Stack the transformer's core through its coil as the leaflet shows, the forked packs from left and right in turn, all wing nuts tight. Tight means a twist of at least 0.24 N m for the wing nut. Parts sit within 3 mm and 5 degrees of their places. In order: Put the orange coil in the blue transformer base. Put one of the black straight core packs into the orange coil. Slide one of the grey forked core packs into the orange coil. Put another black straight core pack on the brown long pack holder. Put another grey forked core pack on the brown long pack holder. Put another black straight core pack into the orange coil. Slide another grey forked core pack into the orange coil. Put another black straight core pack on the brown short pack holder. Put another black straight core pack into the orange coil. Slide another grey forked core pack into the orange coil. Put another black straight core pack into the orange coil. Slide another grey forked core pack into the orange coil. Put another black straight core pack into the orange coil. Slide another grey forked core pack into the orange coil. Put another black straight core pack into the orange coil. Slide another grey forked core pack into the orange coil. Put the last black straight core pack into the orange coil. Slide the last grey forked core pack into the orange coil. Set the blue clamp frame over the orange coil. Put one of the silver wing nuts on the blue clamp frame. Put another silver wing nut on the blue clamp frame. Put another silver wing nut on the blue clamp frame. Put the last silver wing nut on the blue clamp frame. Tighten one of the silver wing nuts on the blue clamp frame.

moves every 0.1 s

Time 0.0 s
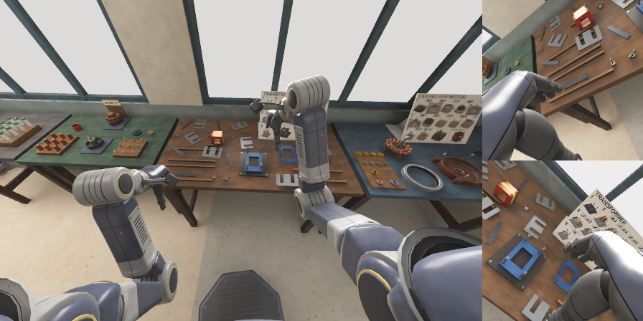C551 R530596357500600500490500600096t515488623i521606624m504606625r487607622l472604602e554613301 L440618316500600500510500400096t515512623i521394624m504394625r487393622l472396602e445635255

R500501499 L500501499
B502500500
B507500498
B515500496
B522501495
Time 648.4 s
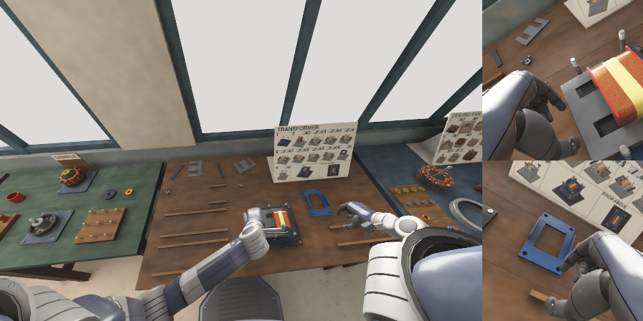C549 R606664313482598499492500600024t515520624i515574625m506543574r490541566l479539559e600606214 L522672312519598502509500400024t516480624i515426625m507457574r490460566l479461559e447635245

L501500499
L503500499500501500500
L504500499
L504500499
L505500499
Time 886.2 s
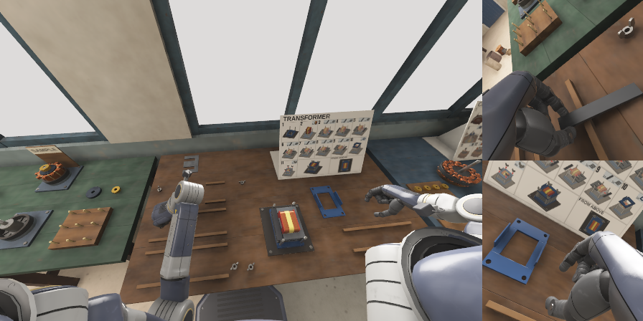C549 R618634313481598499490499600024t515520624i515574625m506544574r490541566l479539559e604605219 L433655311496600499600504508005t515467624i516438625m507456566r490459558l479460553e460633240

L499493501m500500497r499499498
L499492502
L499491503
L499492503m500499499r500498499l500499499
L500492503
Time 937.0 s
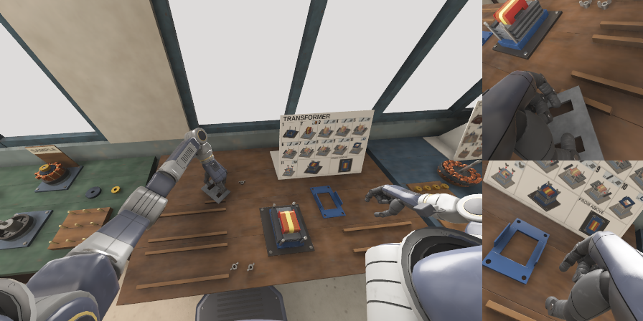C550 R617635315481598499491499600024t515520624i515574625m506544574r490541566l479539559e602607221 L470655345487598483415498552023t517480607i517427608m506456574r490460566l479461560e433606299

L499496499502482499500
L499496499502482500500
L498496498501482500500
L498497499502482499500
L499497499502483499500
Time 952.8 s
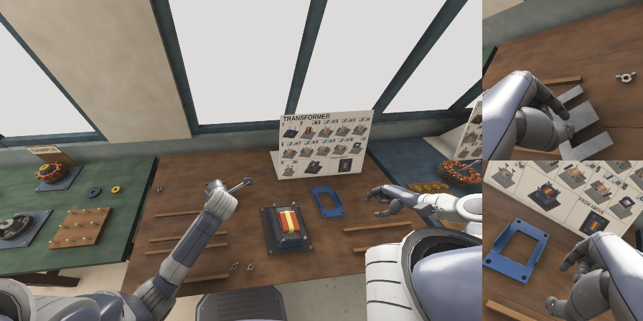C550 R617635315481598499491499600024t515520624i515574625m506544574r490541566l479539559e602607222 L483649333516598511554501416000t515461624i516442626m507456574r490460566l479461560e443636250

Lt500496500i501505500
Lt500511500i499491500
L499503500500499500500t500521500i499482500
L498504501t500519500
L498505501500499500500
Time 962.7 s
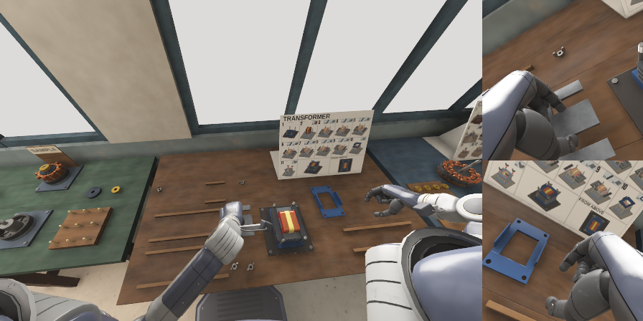C550 R617635315481598499491499600024t515520624i515574625m506544574r490541566l479539559e602607222 L500650309518598505513502401019t514477624i514430625m507455563r490457556l478458551e441636231

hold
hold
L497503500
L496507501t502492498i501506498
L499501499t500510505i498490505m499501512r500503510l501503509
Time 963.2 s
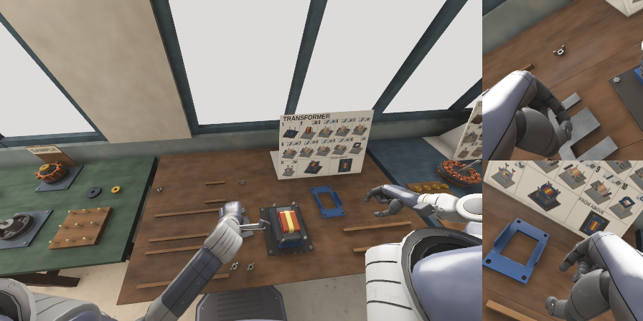C549 R617635315481598499491499600024t515520624i515574625m506544574r490541566l479539559e602607222 L499652309518598504513502401000t515459620i517448621m507455563r490457556l478458551e441636230

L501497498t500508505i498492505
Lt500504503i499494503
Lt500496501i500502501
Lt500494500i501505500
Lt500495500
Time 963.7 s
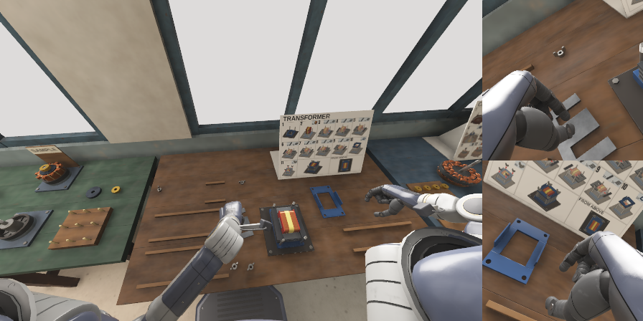C550 R617635315481598499491499600024t515520624i515574625m506544574r490541566l479539559e602607222 L499650309518598504513502401000t515461625i516444626m506456575r490460566l479461559e441636231

Lt500496500i501504500
Lt499503501i499496501
Lt499520503i498478503
Lt500532503i498465502
Lt502537500i499461498
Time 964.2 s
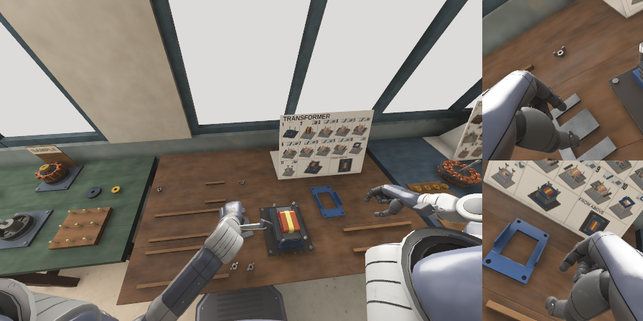C550 R617635315481598499491499600024t515520624i515574625m506544574r490541566l479539559e602607222 L499650309518598504513502401031t515483628i515418629m506456575r490460566l479461559e442636231

Lt501532496i500471495
Lt500523495i501483496
hold
hold
hold
Lt500501500
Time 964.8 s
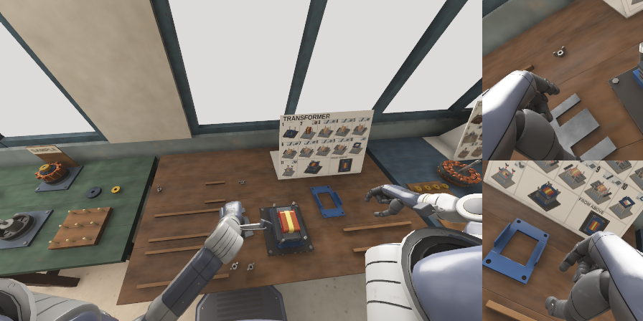C550 R617635315481598499491499600024t515520624i515574625m506544574r490541566l479539559e602607222 L499650309518598504513502401071t515512623i516395624m506456575r490460566l479461559e442636231

hold
hold
L498504499500498499500t500490501i499505501
L498508500500496499500t500488501i499511501
L497511500499494499500t500488501i500512501
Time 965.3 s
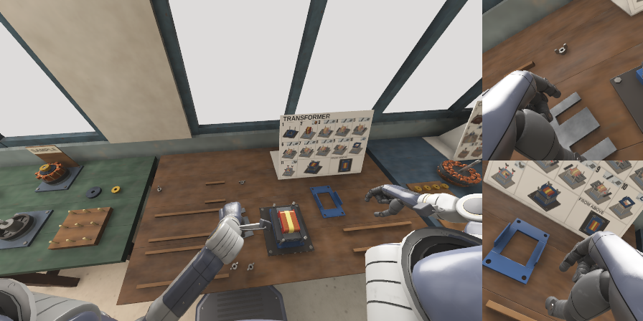C549 R617635315481598499491499600024t515520624i515574625m506544574r490541566l479539559e602607222 L499652309519598505517502402057t515502624i515403625m506456575r490460566l479461559e441636231

L498513499499493498500t500490497i500513494
L497513499499492498500t500489491i500513488
L497513499499492498500t501487483i501513483
L498512500500495498500t500491485i501510488
L499511500500497499500t500492493i500503497
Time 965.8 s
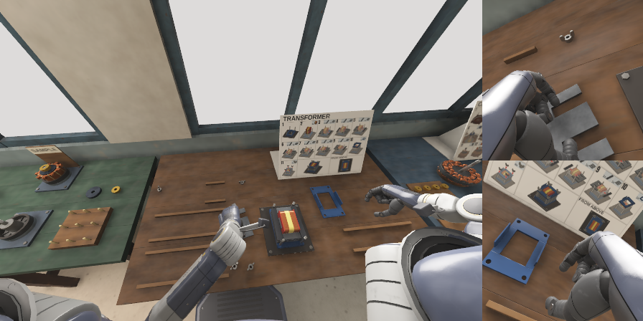C550 R617635315481598499491499600024t515520624i515574625m506544574r490541566l479539559e602607222 L498659310522597506529499404030t516485608i516424608m506456575r490460566l479461559e441635228

L498509500t499497500i500502499m500500499r500500499l500500499
L499506500t500498499i500503499r500500501l500500501
Lt501498498i501502498l500500501
Li501502499r500500501
L499501499t500498499i500501500
Lt500496499i500505499m500500499r500500498l500500498
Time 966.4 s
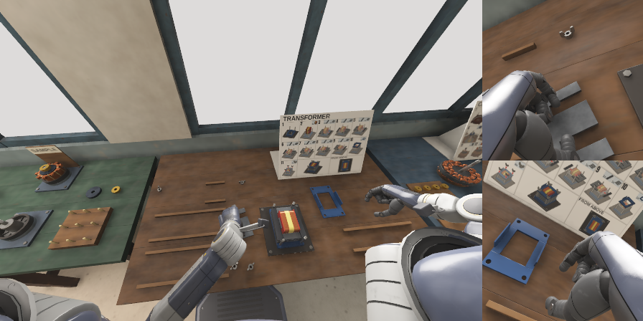C549 R617635315481598499491499600024t515520624i515574625m506544574r490541566l479539559e602607222 L498661310522597506530499405024t516480607i517427607m506456574r490460567l479461560e441635228

Lt500499500i500501500m500500501r500500499l500500499
Lt500497499i500503499m501500500
Lt500501500i499498500m500500501r500500501
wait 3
L499502500
L499504500
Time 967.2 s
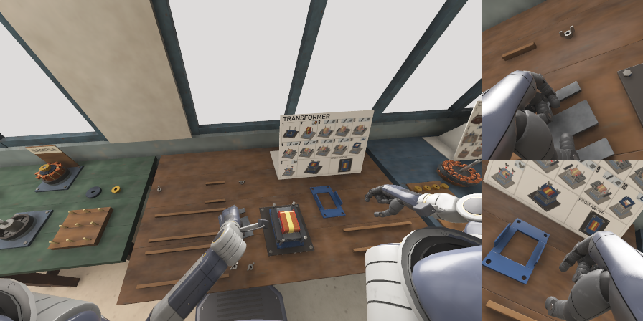C549 R617635315481598499491499600024t515520624i515574625m506544574r490541566l479539559e602607222 L498661310522597506530499405022t516479606i517427607m506456574r490460566l479461559e441635228

L500505500
L500505500
L500505500
L499505500
L499505500
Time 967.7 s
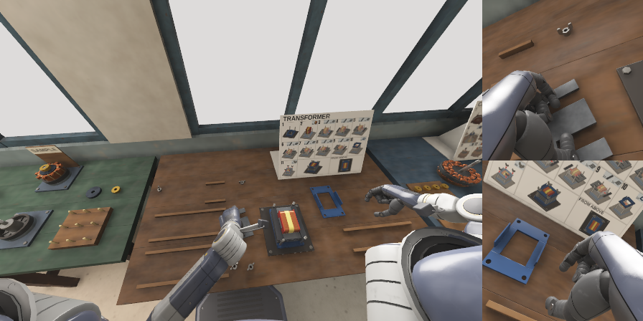C550 R617635315481598499491499600024t515520624i515574625m506544574r490541566l479539559e602607222 L498663310522597506530499405022t516479606i517427607m506456574r490460566l479461559e441635227

L499504500
L499503499
L499502499
hold
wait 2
L499502499
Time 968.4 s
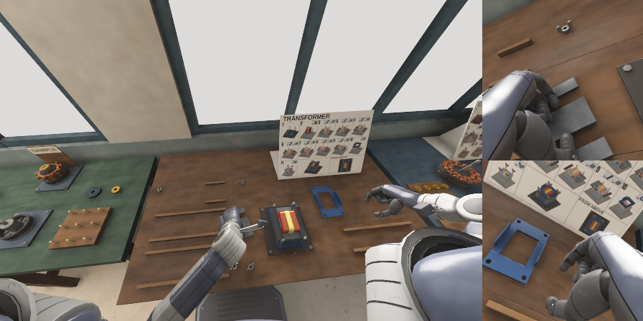C549 R617635315481598499491499600024t515520624i515574625m506544574r490541566l479539559e602607222 L498665310522597506530499405022t516479606i517427607m506456574r490460566l479461559e441635227

L500503499
L500503500
hold
L499503499i500500501
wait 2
L499501499
Lt501500501
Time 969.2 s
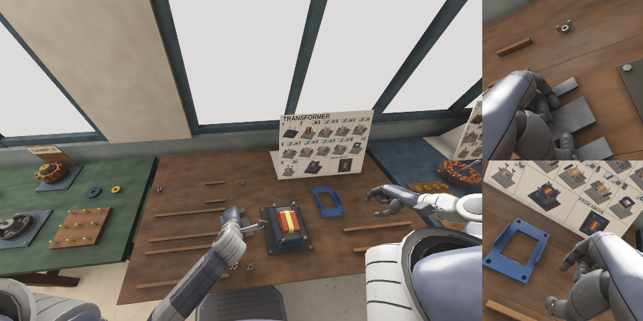C549 R617635316481598499491499600024t515520624i515574625m506544574r490541566l479539559e602607222 L498665310522597506530499405022t516479606i517427608m506456574r490460566l479461559e441635227

L499502499
L499503499
hold
Li500499499
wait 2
Lt500496500i500504500
Lt500495500i500504501
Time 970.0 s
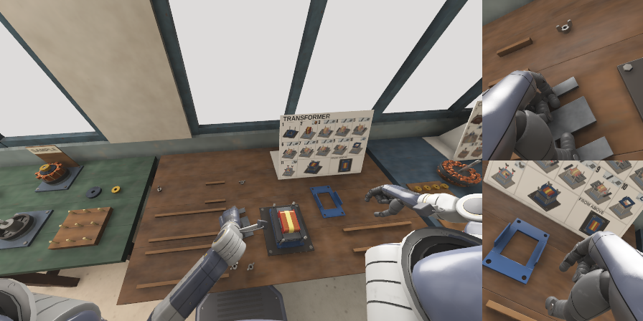C549 R617635315481598499491499600024t515520624i515574625m506544574r490541566l479539559e602607222 L498665310522597505530499405022t517479606i517427607m506456574r490460566l479461559e441635227

L499502499i500504501
Lt499500500i500501500
Lt500496498i501504498m500500498r500500498l500500499
Lt500493497i501507497m500500497r500500497l501500497
Lt500495498i501504498
Li501505498m500500497r500500497
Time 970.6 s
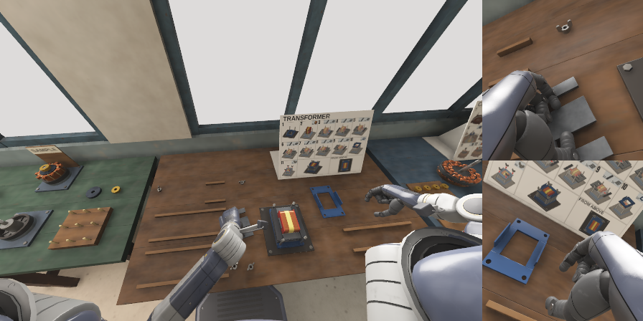C549 R617635315481598499491499600024t515520624i515574625m506544574r490541566l479539559e602607222 L498665310522597506530499405020t517478606i517429607m506456572r490460563l479461557e441635227

Lt500494498i501506498m500500497r500500497l500500498
Lt500492498i501507498m500500497l500500498
Li501508498m500500497r500500497l500499498
hold
Lt500491497i501509497m501500497r500499497l500499498
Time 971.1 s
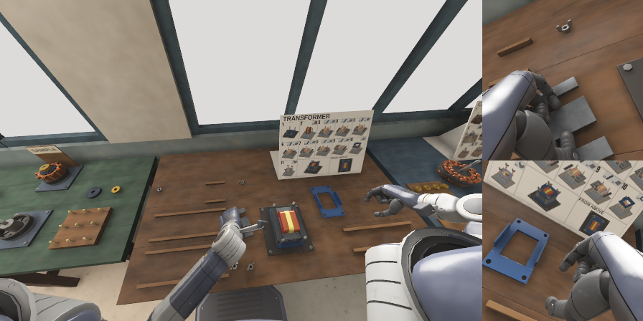C549 R617635315481598499491499600024t515520624i515574625m506544574r490541566l479539559e602607222 L498665310522597506530499405020t517478607i517429607m506456567r490460559l479460554e441635227

hold
Lm500500497r500499498l500499498
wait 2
L499500499m500499499r500499499l500499499
L499499499
L500496499t500492498i501508498m500499499r500499499
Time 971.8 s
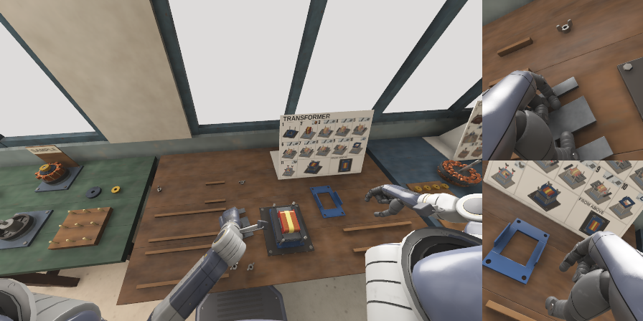C550 R617635315481598499491499600024t515520624i515574625m506544574r490541566l479539559e602607222 L498665310522597505530499405020t517478607i517429608m506455563r490458557l478458551e441635226

L500493500t500493498i501507498r500499499
L499491500t500492498i501508497
L499492499t501491497
L499492499i502509496
L498493499500501500500t501490497i502510496
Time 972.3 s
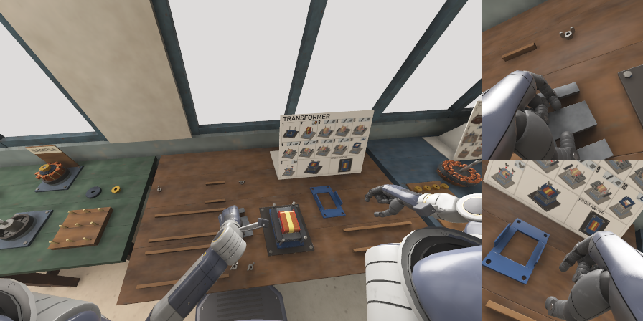C550 R617635315481598499491499600024t515520624i515574625m506544574r490541566l479539559e602607222 L498660310522597506530499405020t517478607i517430608m506455563r490458556l478458551e441635228

L494495500500502500500
L488496501500504500500
L483497501500506500500
L480499502500507499500
L479501503500507499500
